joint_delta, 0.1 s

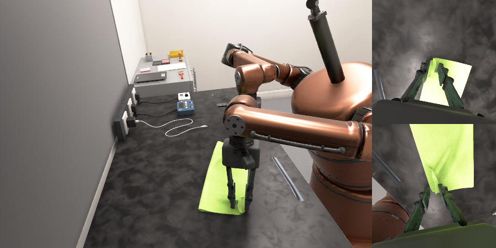R joints 139 35 -74 102 115 -91 27, 584 122 31, 0 0 -100, 95 -31 0, 29. L joints 144 92 -106 90 -78 96 -85, 681 415 32, 5 16 -99, 95 -31 0, 26. Torso joints 26. Camera 813 932 580, 0 -88 -48, -99 6 -10

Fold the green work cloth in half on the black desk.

R500500500500500500499501 L500499500499500500499504
